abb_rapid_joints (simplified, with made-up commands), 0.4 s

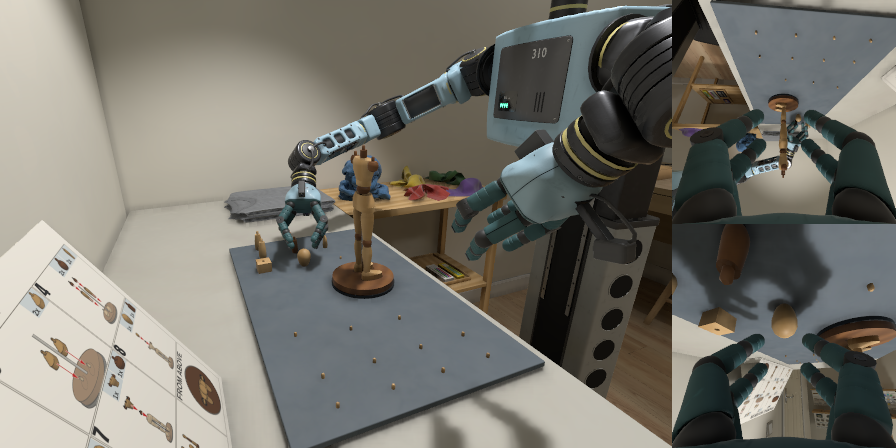R joints 58 36 -74 71 -74 51 27, 565 -77 857, 13 68 -72, -98 19 0, 38, tips 19 -28 131, 19 27 131, -19 27 131, -19 -27 131. L joints 117 103 -121 115 -58 71 20, 382 320 1005, 17 -65 -74, 97 24 0, 41, tips 18 28 131, 19 -29 131, -19 -28 131, -19 28 131. Torso joints 720. Base. Camera 634 685 1165, -18 -93 -34, -98 19 -2
T_ROB_R: MoveAbsJ [57.7,35.6,-73.8,71.1,-74.3,51.2,27.1], v10, fine, tool0;
T_ROB_R: g_MoveTo 38.2;
T_ROB_R: Set_thumb [18.6,-27.7,130.8];
T_ROB_R: Set_index [18.6,26.7,130.8];
T_ROB_R: Set_middle [-18.6,26.8,130.9];
T_ROB_R: Set_ring [-18.6,-27.0,131.1];
T_ROB_L: MoveAbsJ [117.3,103.4,-120.7,115.5,-58.3,70.7,20.4], v10, fine, tool0;
T_ROB_L: g_MoveTo 40.9;
T_ROB_L: Set_thumb [18.4,28.5,131.2];
T_ROB_L: Set_index [18.6,-28.6,131.0];
T_ROB_L: Set_middle [-18.6,-28.2,131.0];
T_ROB_L: Set_ring [-18.6,27.9,131.1];
Set_torso [720.3];
Set_base [0.0,0.0,0.0];

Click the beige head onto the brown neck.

T_ROB_R: MoveAbsJ [56.1,33.0,-74.1,67.5,-74.2,49.9,24.7], v60, fine, tool0;
T_ROB_R: g_MoveTo 42.4;
T_ROB_R: Set_thumb [18.6,-29.5,130.5];
T_ROB_R: Set_index [18.6,29.2,130.4];
T_ROB_R: Set_middle [-18.6,29.2,130.8];
T_ROB_R: Set_ring [-18.6,-29.8,131.0];
T_ROB_L: g_MoveTo 40.5;
T_ROB_L: Set_thumb [18.4,29.3,131.2];
T_ROB_L: Set_index [18.6,-28.7,131.0];
T_ROB_L: Set_middle [-18.6,-27.7,130.9];
T_ROB_L: Set_ring [-18.6,27.7,130.8];
